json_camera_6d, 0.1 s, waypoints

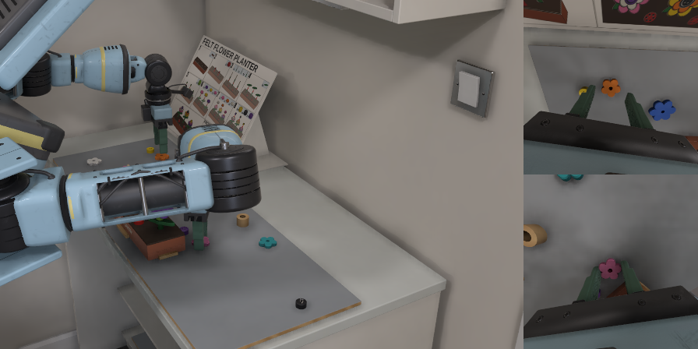R -130 137 1448, -1 90 44, -8 44 -90, 37. L -271 -81 1827, -1 90 44, 34 42 -84, 54. Base. Camera 784, 1 -90 -44
{"right": {"position": [-0.130, 0.137, 1.448], "rotation": [0.997, 0.048, -0.068, -0.082, 0.438, -0.895], "gripper": 0.037}, "left": {"position": [-0.271, -0.081, 1.827], "rotation": [0.941, -0.136, 0.309, 0.337, 0.417, -0.844], "gripper": 0.054}, "base": [0.000, 0.000, 0.000]}

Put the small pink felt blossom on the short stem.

{"right": {"position": [-0.131, 0.123, 1.441], "rotation": [0.997, 0.048, -0.068, -0.082, 0.439, -0.895], "gripper": 0.032}, "left": {"position": [-0.271, -0.081, 1.827], "rotation": [0.939, -0.138, 0.316, 0.344, 0.419, -0.840], "gripper": 0.054}, "base": [0.000, 0.000, 0.000]}
